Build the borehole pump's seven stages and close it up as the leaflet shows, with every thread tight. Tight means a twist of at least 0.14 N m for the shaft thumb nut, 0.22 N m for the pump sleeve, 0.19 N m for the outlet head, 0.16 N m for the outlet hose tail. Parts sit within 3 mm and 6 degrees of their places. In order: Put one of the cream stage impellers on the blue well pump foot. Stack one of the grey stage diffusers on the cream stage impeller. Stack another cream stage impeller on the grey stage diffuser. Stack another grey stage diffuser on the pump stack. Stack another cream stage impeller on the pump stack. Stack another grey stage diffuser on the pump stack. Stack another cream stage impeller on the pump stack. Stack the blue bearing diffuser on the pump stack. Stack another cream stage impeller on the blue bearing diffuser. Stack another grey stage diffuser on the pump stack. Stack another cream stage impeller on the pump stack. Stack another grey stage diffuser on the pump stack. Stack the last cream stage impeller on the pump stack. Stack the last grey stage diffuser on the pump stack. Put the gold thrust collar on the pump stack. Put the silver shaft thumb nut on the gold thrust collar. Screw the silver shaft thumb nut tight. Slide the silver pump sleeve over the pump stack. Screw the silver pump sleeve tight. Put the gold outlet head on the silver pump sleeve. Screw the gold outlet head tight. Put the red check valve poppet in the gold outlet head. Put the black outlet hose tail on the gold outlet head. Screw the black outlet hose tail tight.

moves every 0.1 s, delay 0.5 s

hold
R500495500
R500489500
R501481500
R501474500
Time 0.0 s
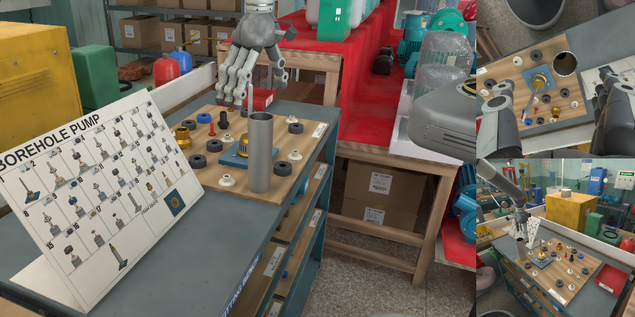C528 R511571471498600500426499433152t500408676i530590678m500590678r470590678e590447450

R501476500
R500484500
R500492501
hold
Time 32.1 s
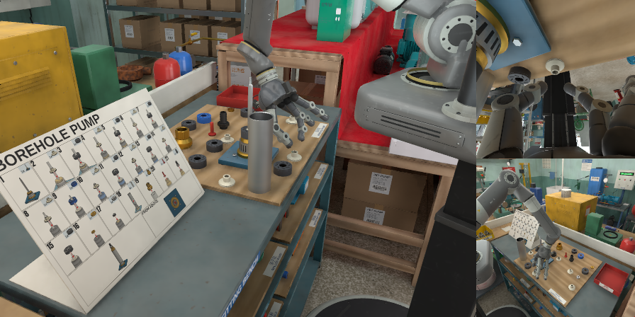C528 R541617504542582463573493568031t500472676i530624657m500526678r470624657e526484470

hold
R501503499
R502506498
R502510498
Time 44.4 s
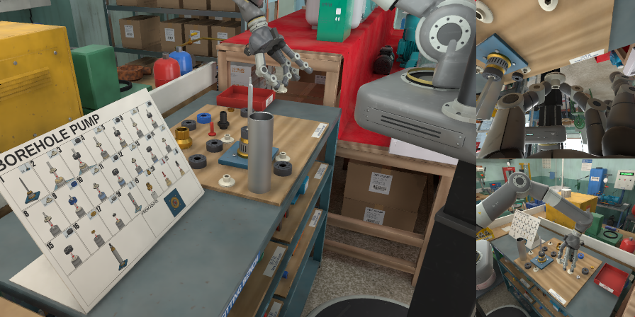C528 R534589549538584462578493562014t500480676i530605671m500517678r470610669e535484492

R477479458499508500500
R477482459499508500500
R481487465499507499500e502492479
R485493473499505499500e500496483
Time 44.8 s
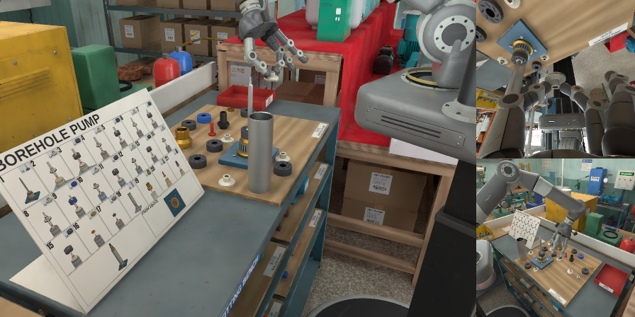C528 R524573531533584456586493551014t500480676i530598674m500517678r470605672e537473480

R490499483499503500500e500499490
R495503491
R498503497t500505498m500493497
Rt500503499i500504498m500495498r500507495
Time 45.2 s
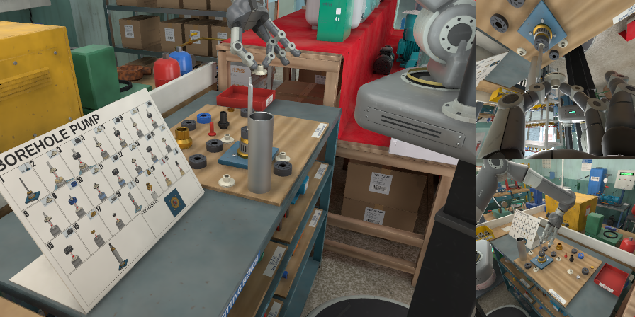C528 R513564512527584453591493540014t500480676i530598674m500517678r470605672e541465468

R500500500i500507497r500509494
Ri500508496r500510493
Ri500507496r500509494
hold
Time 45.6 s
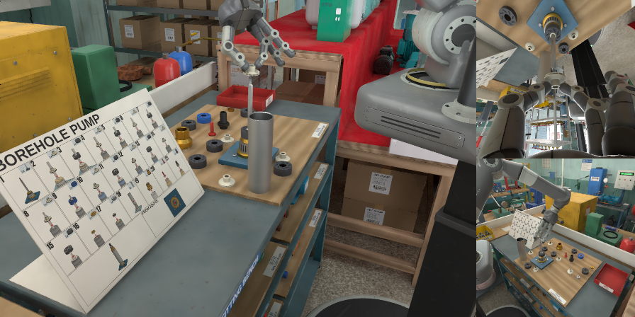C528 R509563503525583451593493535014t500480676i530598674m500517678r470605672e541464462

hold
Ri500502499r500502498
hold
Rr500499500
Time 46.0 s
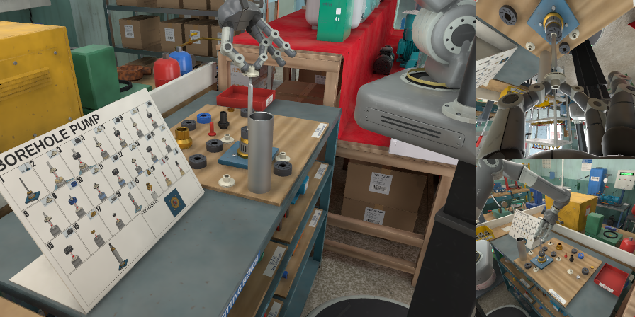C528 R508563503525583450593493535015t500480676i530604672m500518678r470610669e541464462

R499503500499498499500i500501499r500497502
R498507500498496497500r500495503
R499513500498496497500
R499517500
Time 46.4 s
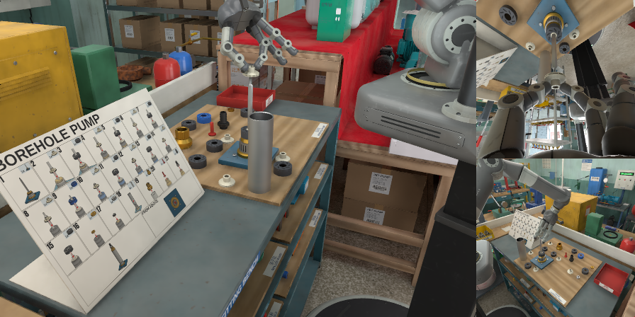C528 R508563503525583450593493535015t500480676i530609669m500518678r470615665e541464462

R501517500
R501518500
R500524500
R500533500
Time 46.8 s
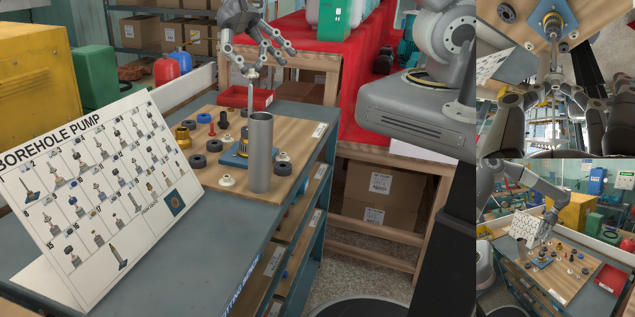C528 R508564503528582450592492538015t500480676i530610668m500518678r470612666e539466464

R499539500
R499543500
R500540500t500505498i500498501m500494498r500499501
R500534500i500497502m500493498r500497502
